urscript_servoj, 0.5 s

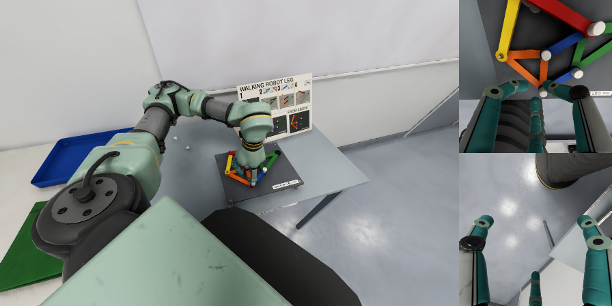R joints 116 59 -82 114 -122 144 128, 384 -305 348, 0 0 -100, 56 83 0, 142, tips 0 -82 147, 71 41 147, -71 41 147. L joints 82 46 -85 130 -133 114 37, 378 186 115, 0 0 -100, 99 -15 0, 28, tips 0 22 147, 19 -11 146, -19 -11 147. Torso joints 352. Base. Head 37 48. Camera 88 46 584, 52 40 -75, 61 -79 0
servoj([2.0214, 1.0253, -1.4267, 1.9862, -2.1217, 2.5205, 2.2307]) # right
rq_move(0) # right
set_thumb([0.000, -0.082, 0.147]) # right
set_index([0.071, 0.041, 0.147]) # right
set_middle([-0.071, 0.041, 0.147]) # right
servoj([1.4283, 0.8061, -1.4752, 2.2731, -2.3157, 1.9947, 0.6464]) # left
rq_move(204) # left
set_thumb([0.000, 0.022, 0.147]) # left
set_index([0.019, -0.011, 0.146]) # left
set_middle([-0.019, -0.011, 0.147]) # left
set_torso([0.352])
set_base([0.000, 0.000, 0.0000])
set_head([0.6521, 0.8448])

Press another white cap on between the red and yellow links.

servoj([2.0210, 1.0247, -1.4274, 1.9850, -2.1223, 2.5199, 2.2299]) # right
servoj([1.4731, 1.2243, -1.5035, 2.1653, -2.2292, 1.9071, 0.1713]) # left
set_index([0.019, -0.012, 0.147]) # left
set_middle([-0.019, -0.012, 0.147]) # left
set_base([0.000, 0.000, 0.0002])
